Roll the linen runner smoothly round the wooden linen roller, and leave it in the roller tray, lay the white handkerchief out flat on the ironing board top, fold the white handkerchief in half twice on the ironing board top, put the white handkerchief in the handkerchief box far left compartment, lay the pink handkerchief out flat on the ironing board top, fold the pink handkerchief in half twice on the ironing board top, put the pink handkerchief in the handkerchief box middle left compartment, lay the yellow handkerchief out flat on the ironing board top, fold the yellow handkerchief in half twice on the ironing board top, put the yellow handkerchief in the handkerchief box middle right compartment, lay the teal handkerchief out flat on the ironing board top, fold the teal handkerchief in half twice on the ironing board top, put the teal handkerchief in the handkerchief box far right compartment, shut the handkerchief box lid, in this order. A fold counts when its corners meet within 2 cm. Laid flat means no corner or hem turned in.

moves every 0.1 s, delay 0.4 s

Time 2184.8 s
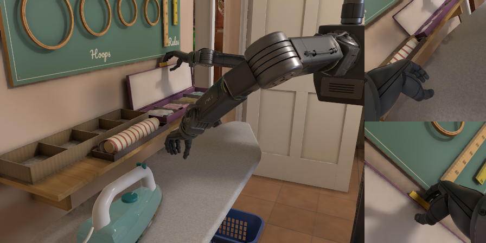C517 R480548637431564534443423529040t513513604i518566605m503566605r489566602l477568592e599543609 L497600490497599515560514421026t512480604i518441605m503441605r489441602l476440592e546517415

R501500500
R499500501
R497500502500499500500
R495500503
R495501503
R495502503
R496504502
R496505502
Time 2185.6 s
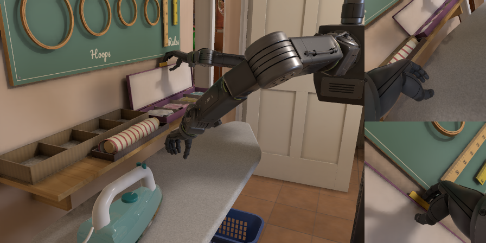C517 R480548637431564534443423529040t513513604i518566605m503566605r489566602l477568592e598542608 L497600490497599515560514421026t512480604i518441605m503441605r489441602l476440592e546517415

R496507502
R501500500
Rm500503501
Rm500504501
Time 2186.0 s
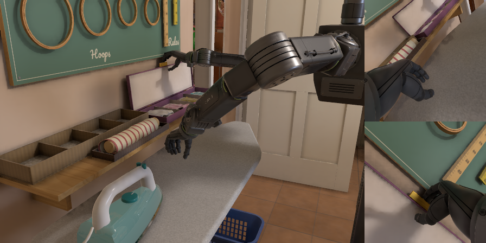C517 R478548638431564534443423528039t513513604i518566605m503564605r489566602l477568592e596541606 L497600490497599515560514421026t512480604i518441605m503441605r489441602l476440592e546517415

hold
R502500500
Rm500505500
R501501500
